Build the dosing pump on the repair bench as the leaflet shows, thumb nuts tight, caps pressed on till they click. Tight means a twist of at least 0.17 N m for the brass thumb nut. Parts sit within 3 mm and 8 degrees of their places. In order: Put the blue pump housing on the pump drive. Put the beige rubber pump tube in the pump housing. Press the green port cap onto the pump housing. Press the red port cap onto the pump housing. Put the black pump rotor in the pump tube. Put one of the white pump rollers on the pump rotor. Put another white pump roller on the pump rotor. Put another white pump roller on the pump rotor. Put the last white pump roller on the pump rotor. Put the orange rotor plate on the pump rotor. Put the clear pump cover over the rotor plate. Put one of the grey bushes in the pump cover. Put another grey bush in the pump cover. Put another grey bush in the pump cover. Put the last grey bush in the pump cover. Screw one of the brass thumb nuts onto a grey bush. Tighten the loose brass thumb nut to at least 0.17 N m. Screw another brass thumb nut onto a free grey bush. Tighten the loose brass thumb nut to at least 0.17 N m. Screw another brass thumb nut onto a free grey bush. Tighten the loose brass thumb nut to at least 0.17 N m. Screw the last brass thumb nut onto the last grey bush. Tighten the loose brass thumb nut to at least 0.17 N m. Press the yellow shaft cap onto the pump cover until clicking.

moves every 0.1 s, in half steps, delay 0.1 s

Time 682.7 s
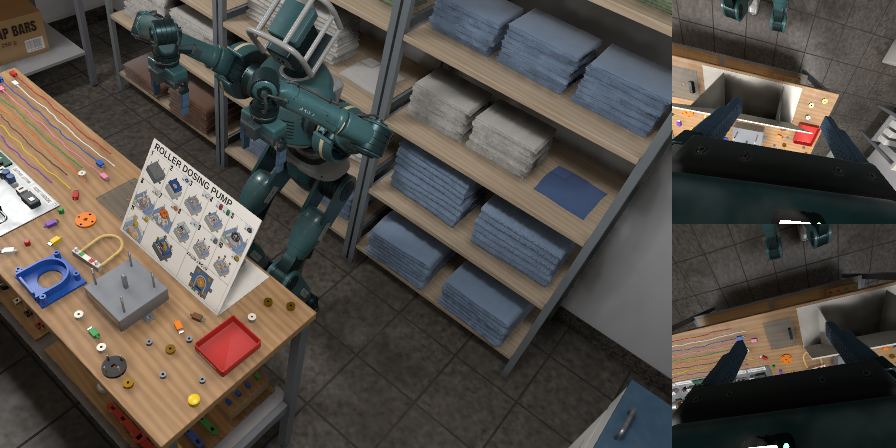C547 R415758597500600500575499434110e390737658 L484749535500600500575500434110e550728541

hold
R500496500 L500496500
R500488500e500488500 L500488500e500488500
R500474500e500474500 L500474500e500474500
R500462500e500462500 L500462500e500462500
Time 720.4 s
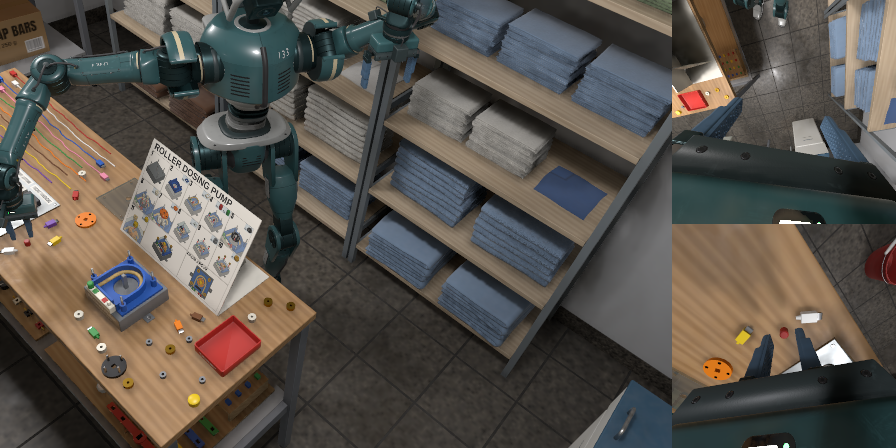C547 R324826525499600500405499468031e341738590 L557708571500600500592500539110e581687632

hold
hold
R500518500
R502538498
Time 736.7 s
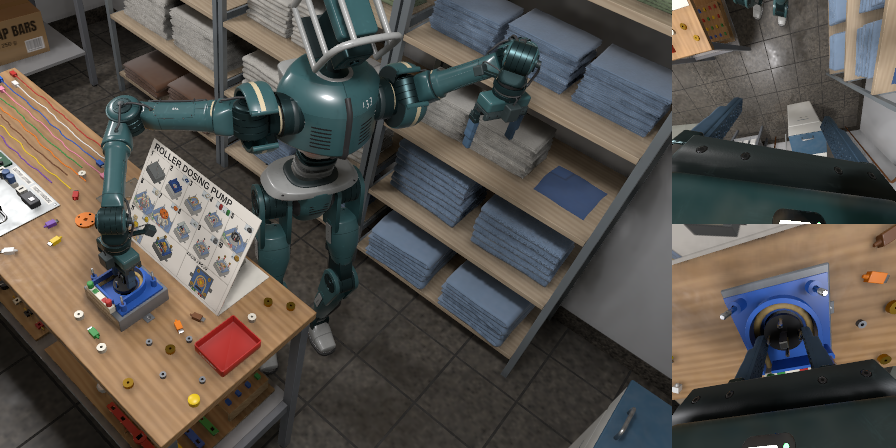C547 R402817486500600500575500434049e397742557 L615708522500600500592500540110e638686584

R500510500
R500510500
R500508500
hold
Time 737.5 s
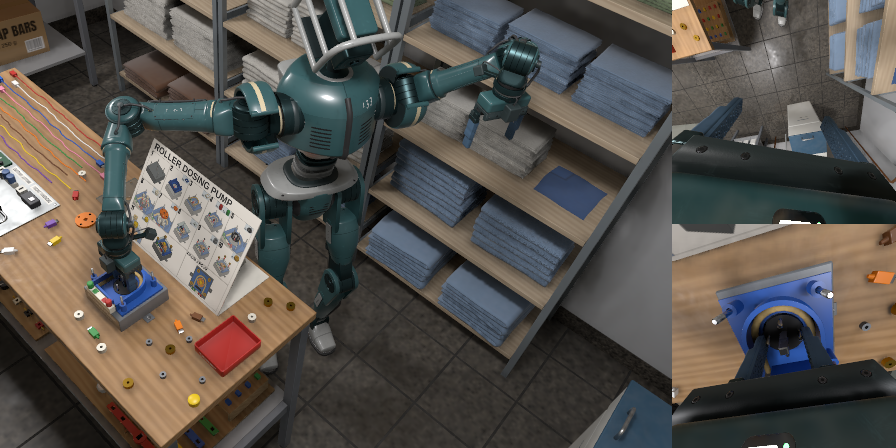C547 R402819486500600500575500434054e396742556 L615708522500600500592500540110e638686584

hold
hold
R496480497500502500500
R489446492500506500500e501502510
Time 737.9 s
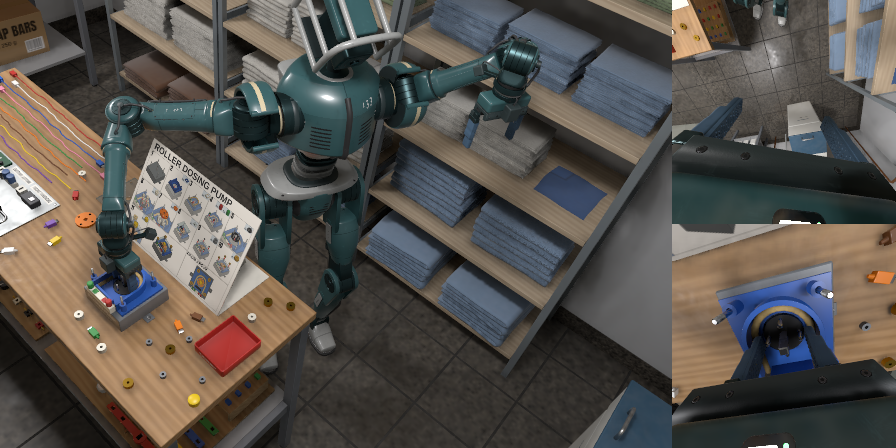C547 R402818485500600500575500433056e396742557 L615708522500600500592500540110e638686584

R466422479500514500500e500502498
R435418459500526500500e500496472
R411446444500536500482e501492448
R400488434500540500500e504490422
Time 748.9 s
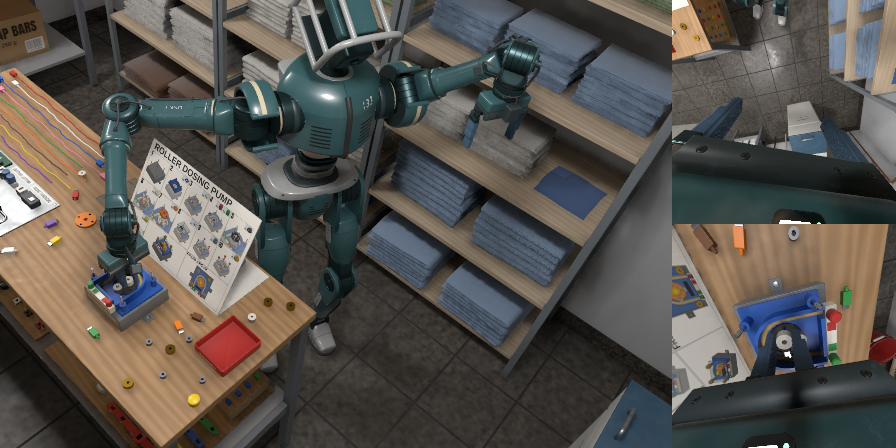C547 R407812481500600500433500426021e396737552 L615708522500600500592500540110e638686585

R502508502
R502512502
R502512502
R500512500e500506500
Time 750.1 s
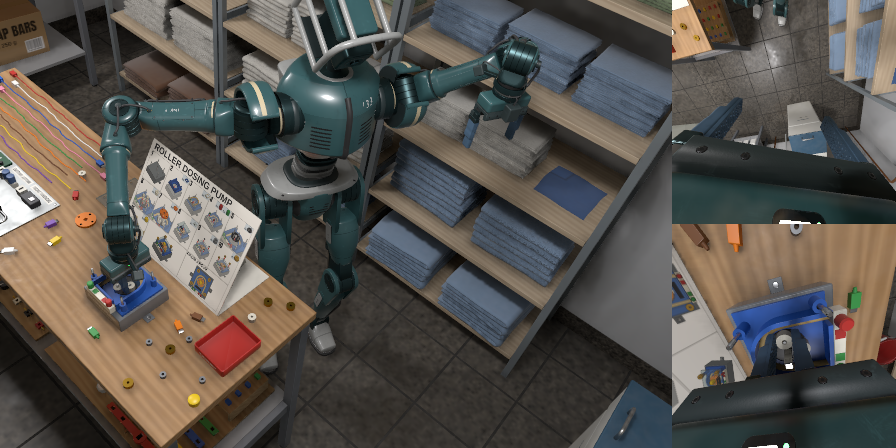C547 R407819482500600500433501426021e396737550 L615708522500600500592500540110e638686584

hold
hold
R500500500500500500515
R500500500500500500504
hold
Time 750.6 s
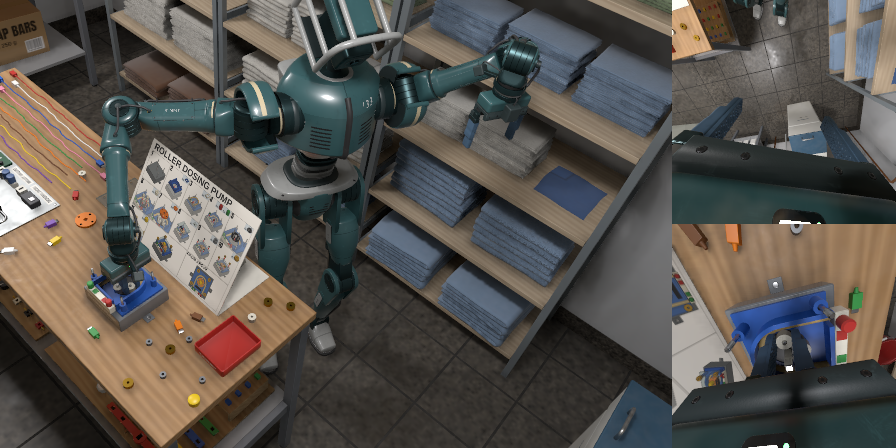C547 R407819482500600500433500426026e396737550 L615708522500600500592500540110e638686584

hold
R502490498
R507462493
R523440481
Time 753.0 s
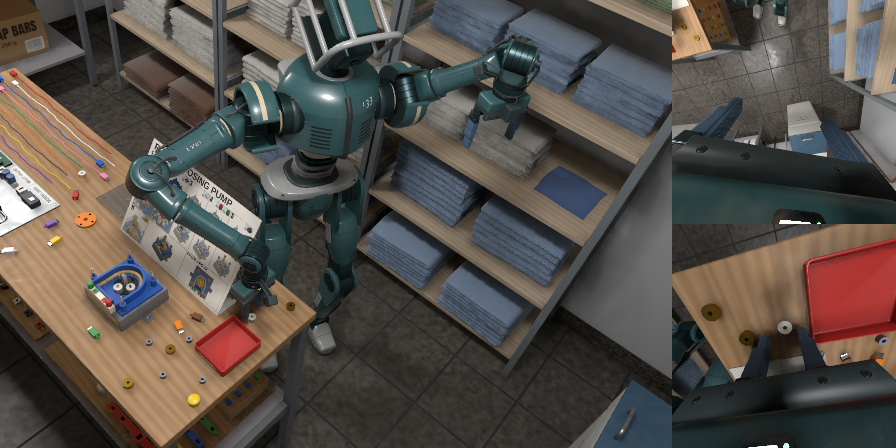C547 R484827476500600500434500425038e422738498 L615708522500600500592500540110e638686584

R498536498
R498538500
R500530500
R500516500
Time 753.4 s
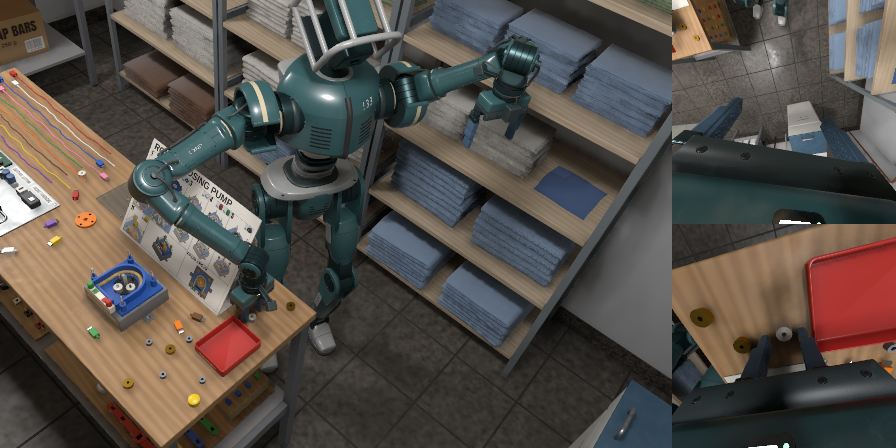C547 R483833476500600500434500425038e424740497 L615708522500600500592500540110e638686584

hold
hold
R500500500500500500473
hold
hold
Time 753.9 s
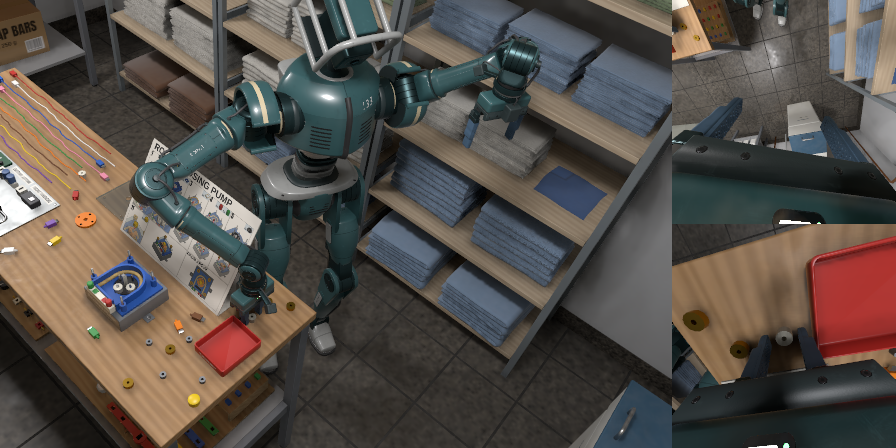C547 R484835476500600500434500425033e424741497 L615708522500600500592500540110e638686584

hold
hold
hold
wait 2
R485464494500508500500
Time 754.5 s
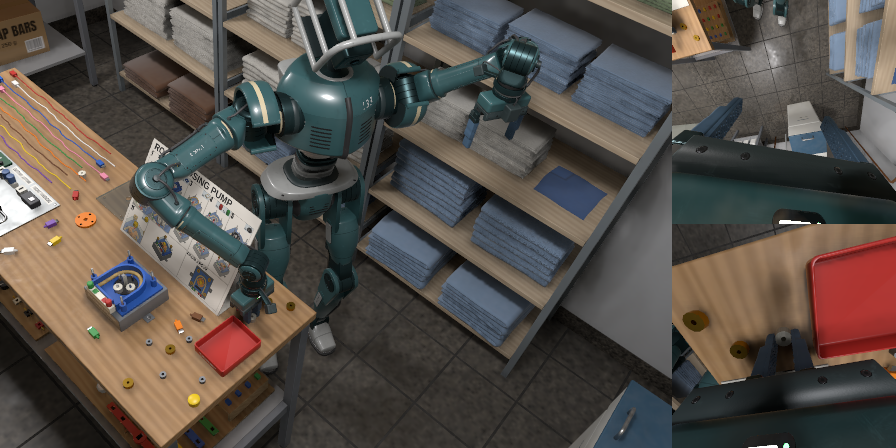C547 R484835476500600500434500425020e424741497 L615708522500600500592500540110e638686584

R466430485500520500500
R437416476498536500500
R411422470500550500500
R393432472500560500500
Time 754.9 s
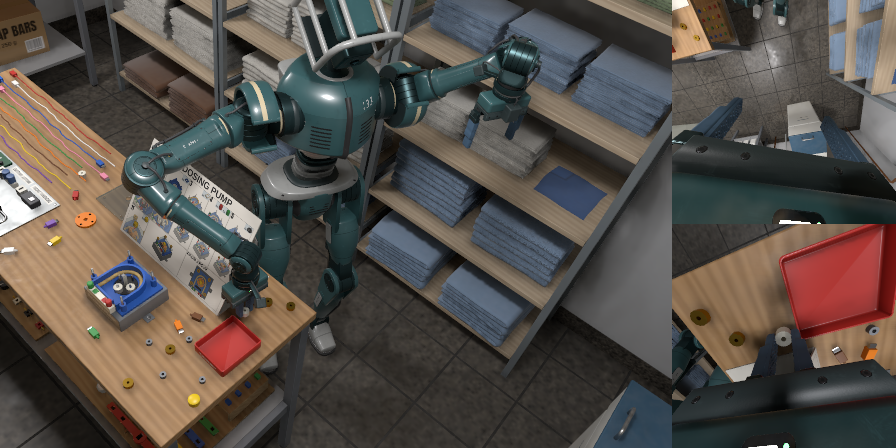C547 R474821472500600499421500438020e413736508 L615708522500600500592500540110e638686584

R386442481502564500500
R380450492502568502500
R379458502500570502500
R379466514500572502500e464508592
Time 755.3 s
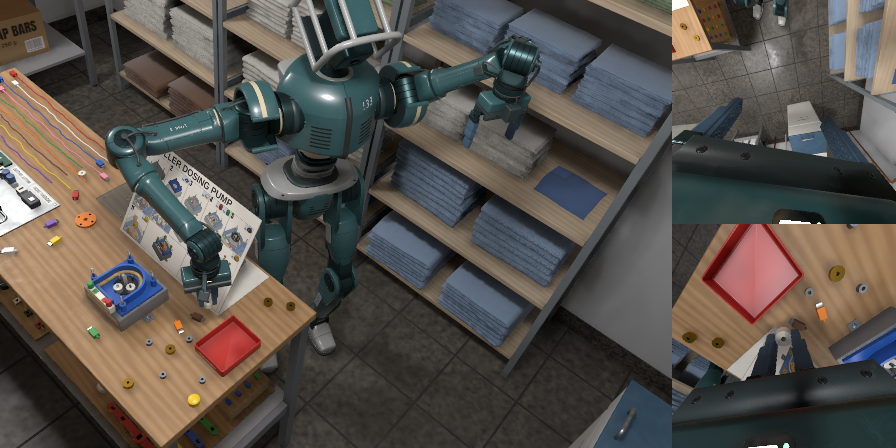C547 R450809469500600500402500481020e402735526 L615708522500600500592500540110e638686585

R380472525500570500500e469514595
R382480539502568500500e475516596
R385488549502566500500e484514593
R389502562502562502500
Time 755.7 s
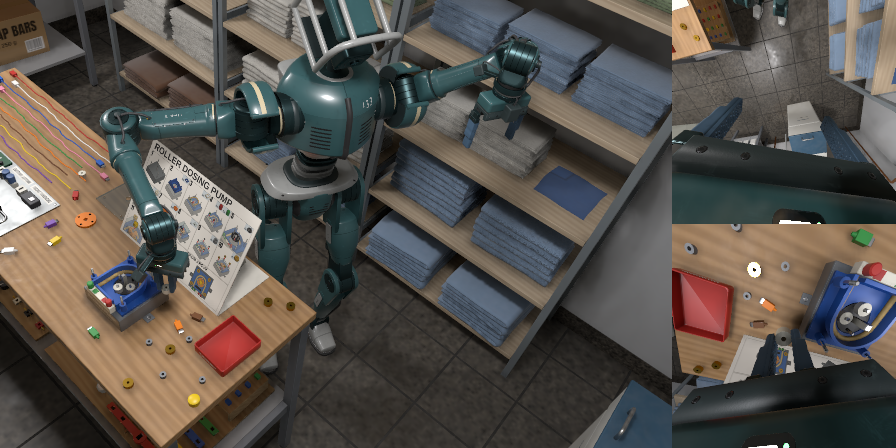C547 R426804476501600500405501531020e397738546 L615708522500600500592500540110e638686584

R398518569500554502500
R423538561500542502500
R452546542500528500500
R479534519500514500500
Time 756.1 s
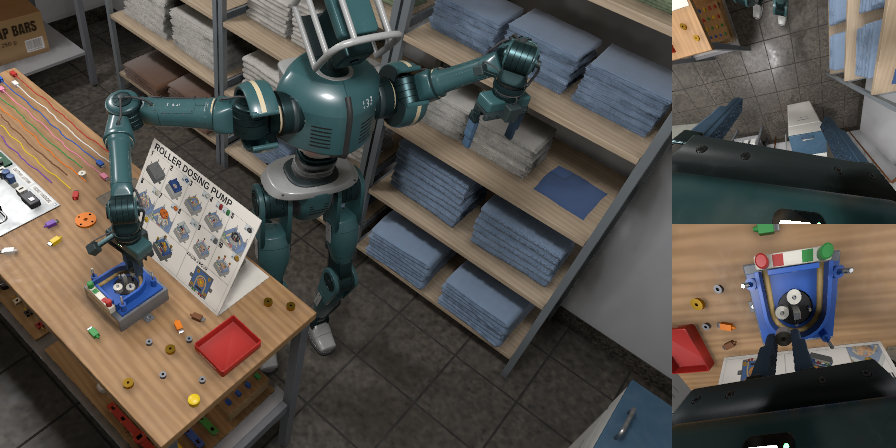C547 R407809488501600500422500563020e396738561 L615708522500600500592500540110e638686585

hold
R500502500
hold
hold
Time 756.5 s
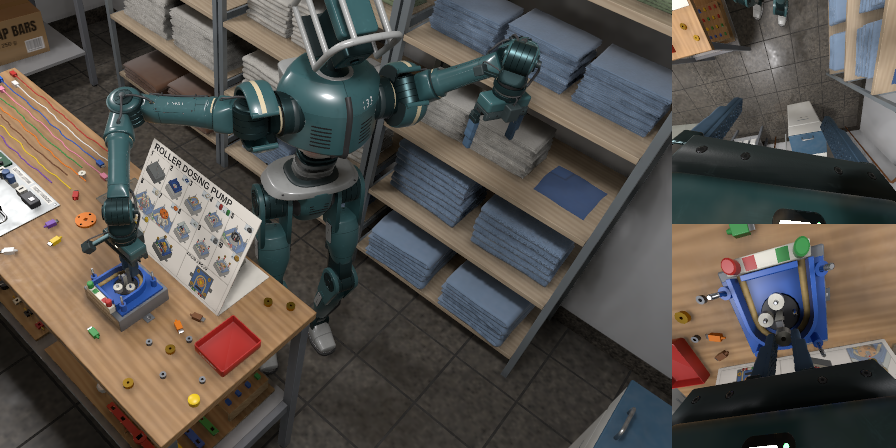C547 R406812490501600500425500566020e396738561 L615708522500600500592500540110e638686585

R502504500
R504508503e500506500
R502512502e500506498
R500512500e500506498
R500510500
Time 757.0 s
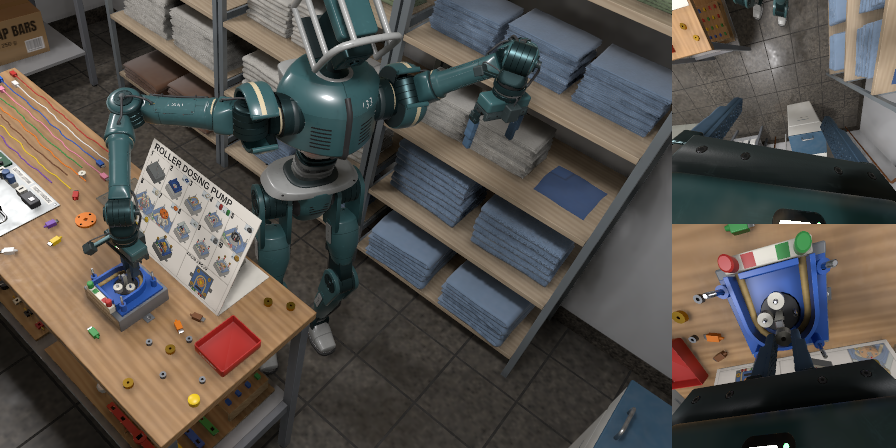C547 R406814490501600500425500566020e396739561 L615708522500600501592500540110e638686584

R500512500
R500512500
R500512500
R500512500
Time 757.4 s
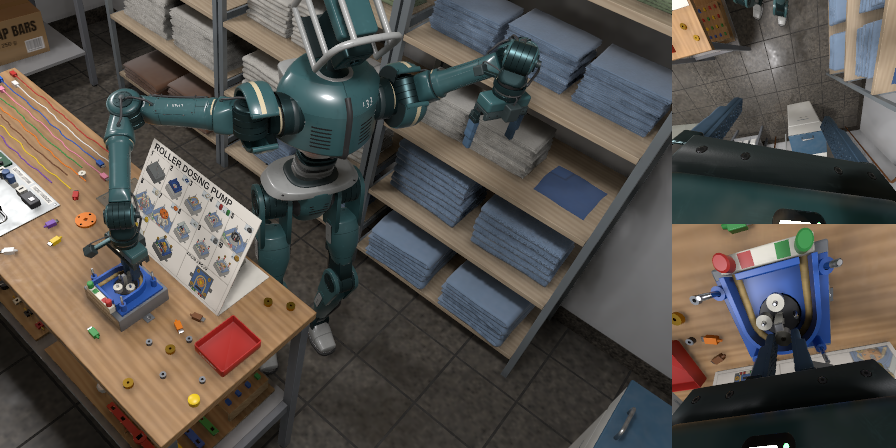C547 R406817490501600500425500566020e396739560 L615708522500600500592500540110e638686584

R500512500
R500512500
R500510500
hold
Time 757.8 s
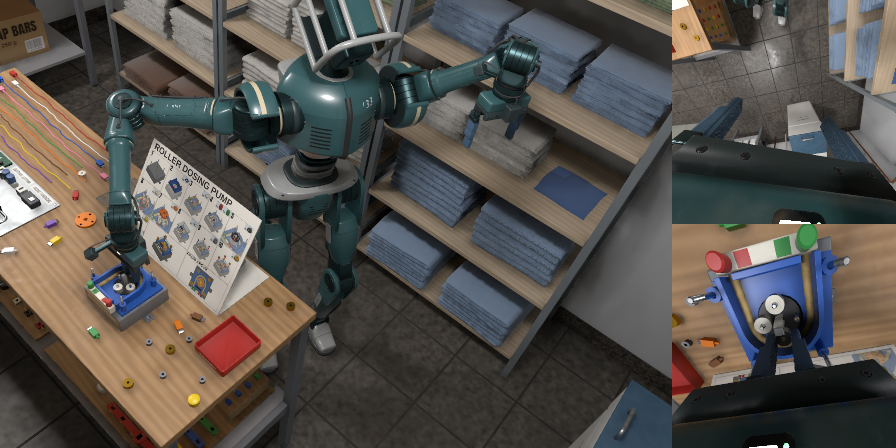C547 R406819490501600500425500566020e396739559 L615708522500600500592500540110e638686584

hold
hold
R500500500500500500514
R500500500500500500505
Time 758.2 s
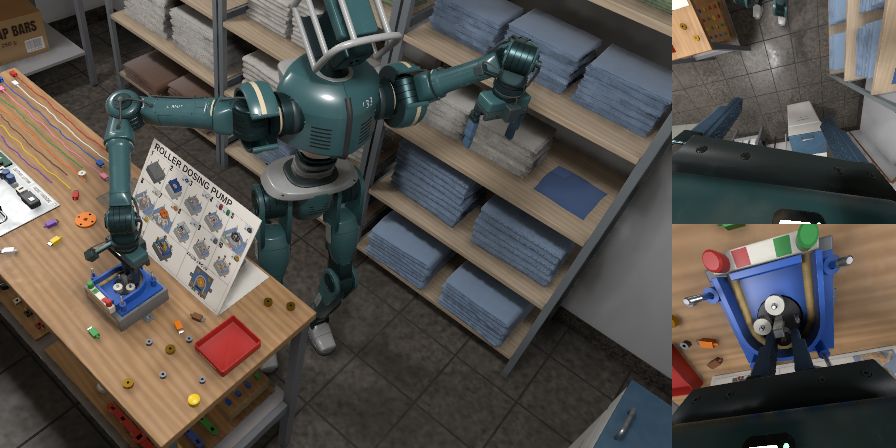C547 R406819490501600500425500566025e396739559 L615708522500600500592500540110e638686584

hold
hold
hold
hold
R498486502
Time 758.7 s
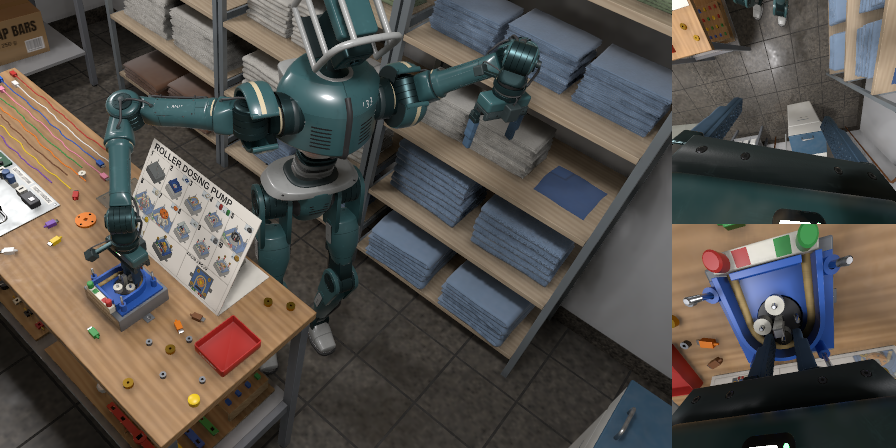C547 R406819490501600500425500566025e396739559 L615708522500600500592500540110e638686584

R492456503
R477428505e502502531
R456414510
R442426515500500498512
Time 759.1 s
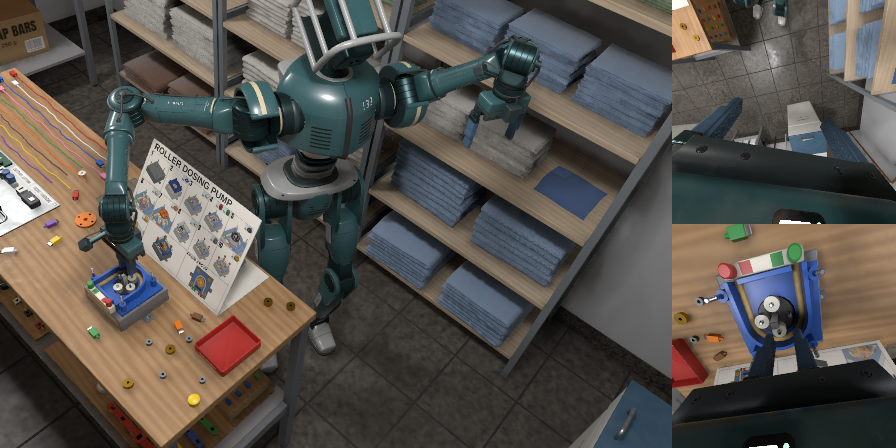C547 R401807491501600500425501566025e397739565 L615708522500600500592500540110e638686584

R442454515
R456480510
R477494505
hold
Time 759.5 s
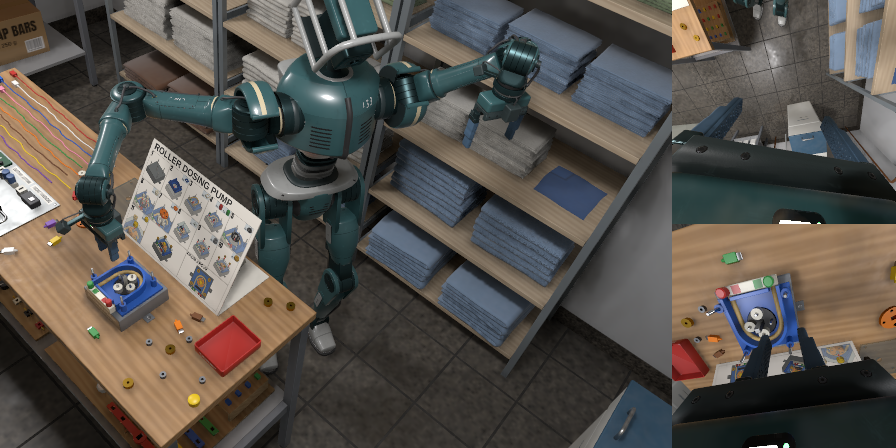C547 R392800494502600500424501566037e397738567 L615708522500600500592500540110e638686584

hold
hold
R500502500
hold
hold
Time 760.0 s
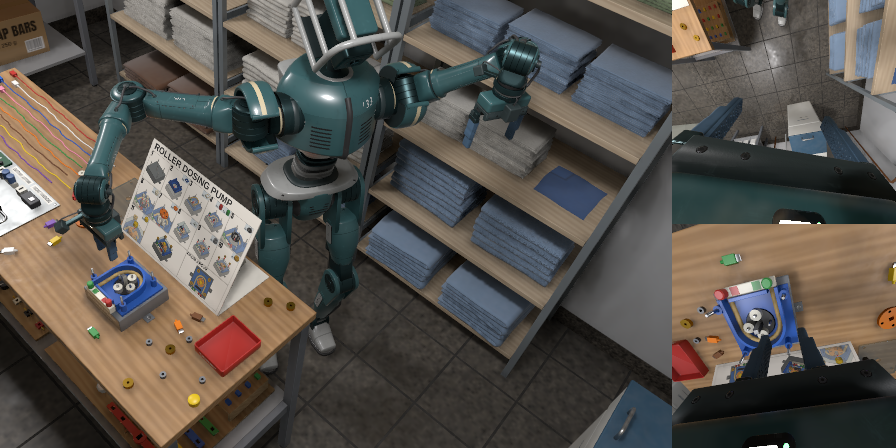C547 R392801494501600500425501566037e397738567 L615708522500600500592500540110e638686584

hold
B500500497
B500500488
B499500475
B499500460
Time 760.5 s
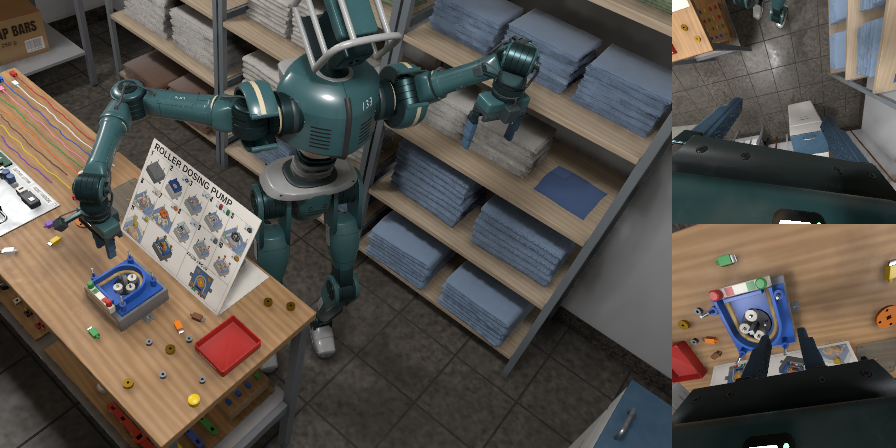C547 R389800498501600500427501568037e396738572 L612708519500600500593500537110e638686581

B499500447
B500500437
B500499429
B500499424
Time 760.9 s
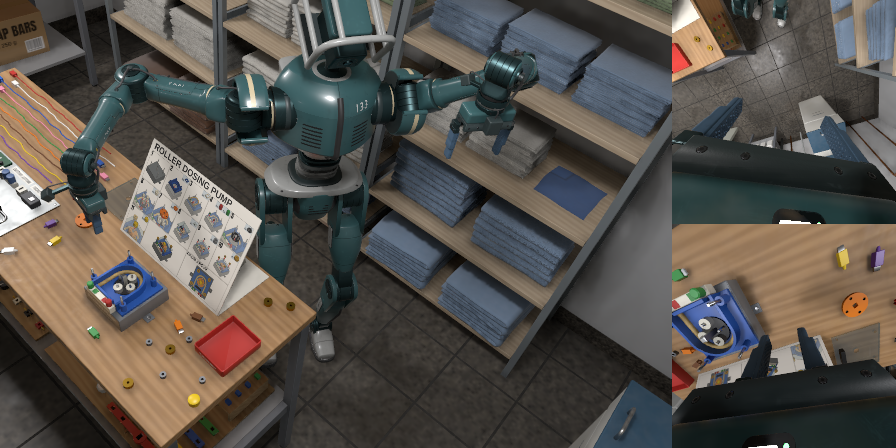C547 R375800523501600500440501580037e395738594 L598708504500600501598500520110e634686561

B499500423
B499500425
B499500429
B500500436
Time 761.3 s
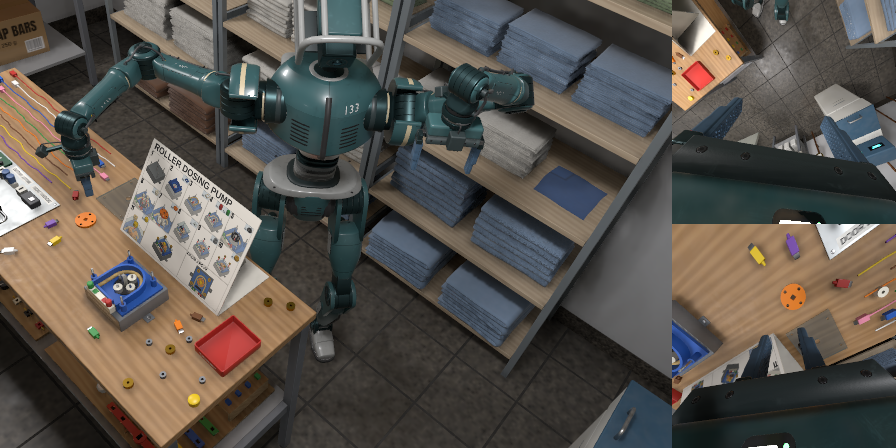C547 R363800557501600499459501591037e398738622 L577708490500600501600500499110e625686537

B500500446
B500500458
B499500472
B500500487
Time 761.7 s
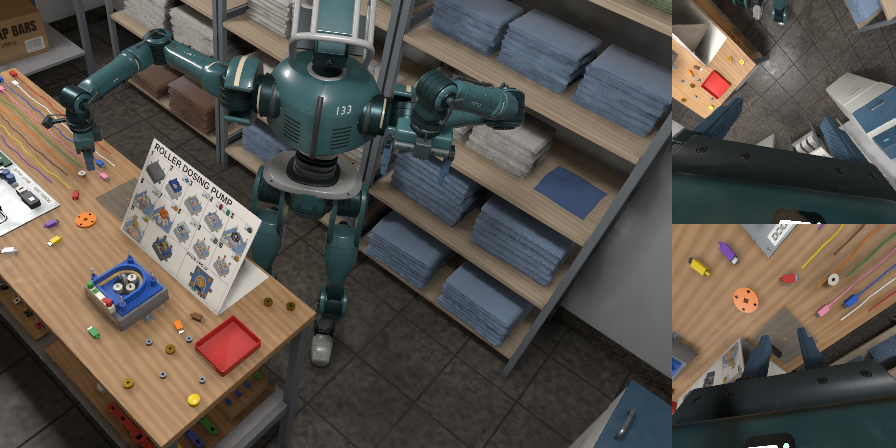C547 R360801578501600499471501596037e404738637 L564708483500600501599500486110e617686524

hold
hold
hold
hold
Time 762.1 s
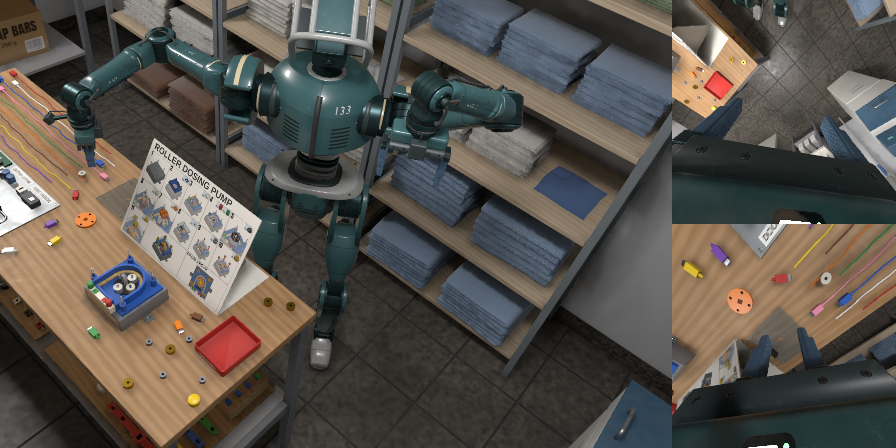C547 R360800578501600499471501596037e404738638 L563708483500600501599500485110e617686524

R481504522500486500500
R462514541500468500500
R448540558500448500500
R444566561500432502500e497514496
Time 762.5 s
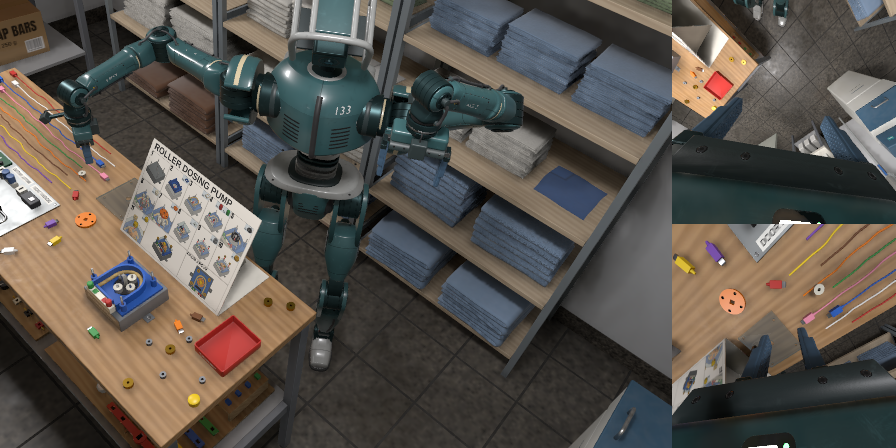C547 R354804585501600499452501588037e404737638 L563708483500600501599500485110e617686524

R443582563502422502500e495524491
R448586558502424502500e494528487
R460578547500438502500
R472566533500458502500
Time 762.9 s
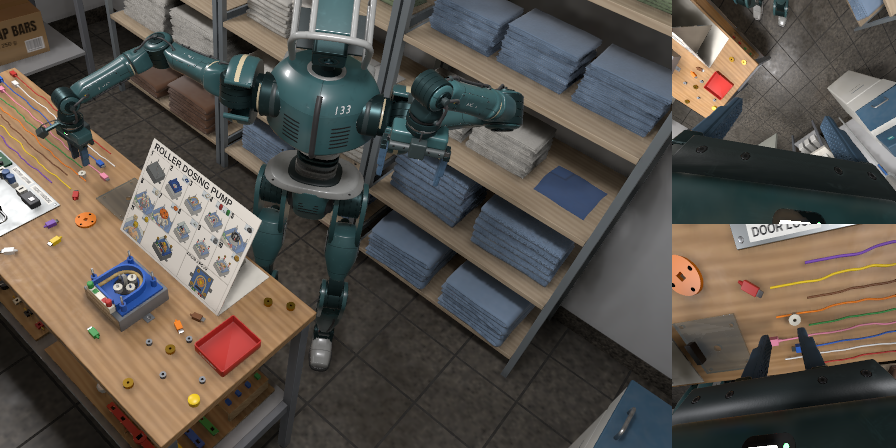C547 R344821597501600500415501553037e402742635 L563708483500600501599500485110e617686524

R484540516500478502500
hold
hold
hold
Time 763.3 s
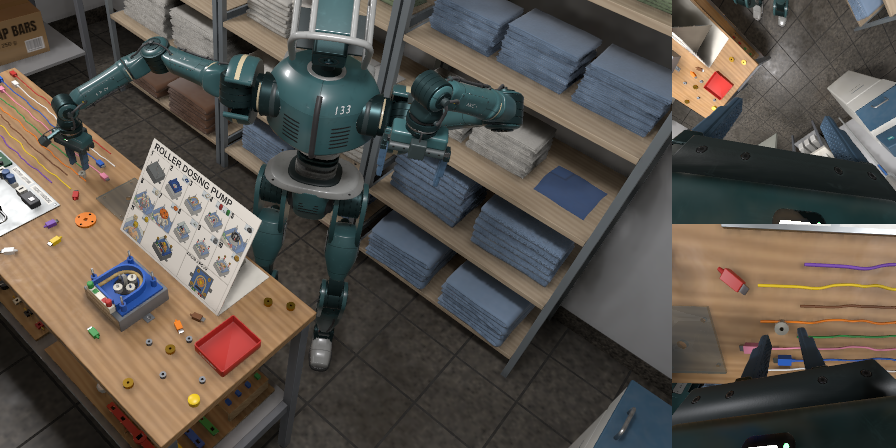C547 R341827599500600500410500544037e401744634 L563708483500600501599500485110e617686524

R502518500
R504536499
R504540499
R502532500
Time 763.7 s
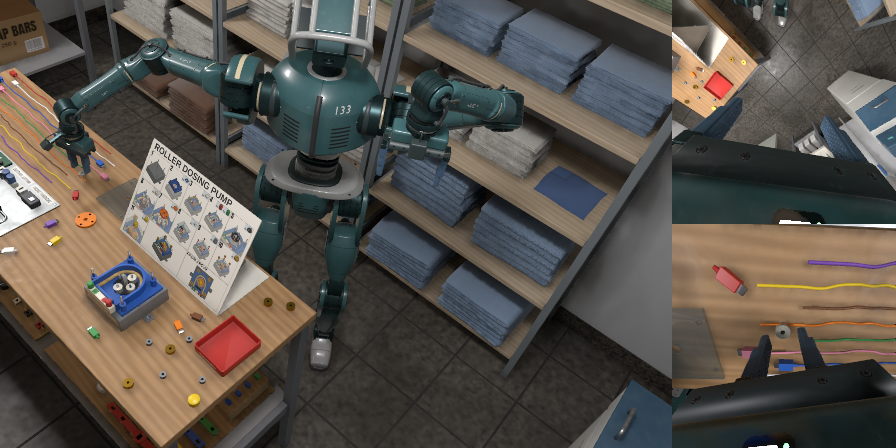C547 R342832599500600500411500545037e401745633 L563708483500600501599500485110e617686524

R500518500
hold
hold
R500500500500500500474
